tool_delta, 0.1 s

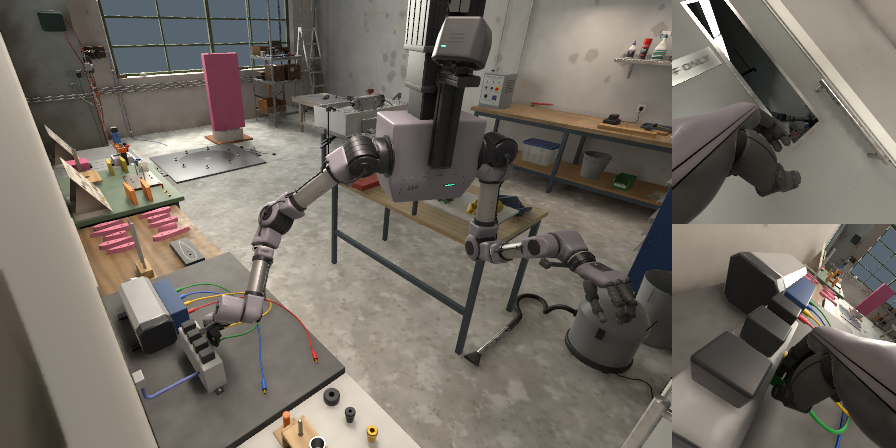R -396 933 885, -4 100 -4, -66 0 75, 7, tips 15 34 124, 21 58 126, 5 54 125, -12 43 56, -28 40 51. L 662 606 656, 14 75 -64, -13 66 74, 38, tips 15 -21 125, 23 -73 125, 5 -73 125, -11 -40 66, -27 -38 59. Base. Camera 989, 1 48 88, 100 -1 0

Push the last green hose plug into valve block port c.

R496499502500499500493t503527489i499484494m500487493r500500500l500500500 L498500500500500500501t500500500i500500500m500500500r500500500l500500500
